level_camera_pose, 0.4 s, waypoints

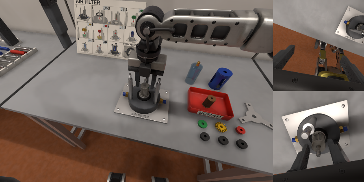R 32 316 298, -1 100 0, 97 1 -23, 44. L -204 114 233, 0 100 0, 100 0 -9, 110. Base. Head 5 50. Camera 428, 0 77 64, 100 0 0
R508579325499600500597501477044 L449528308500600500600500491110 B500500500 E500500

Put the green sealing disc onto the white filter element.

R510556324 L449529308 E500499
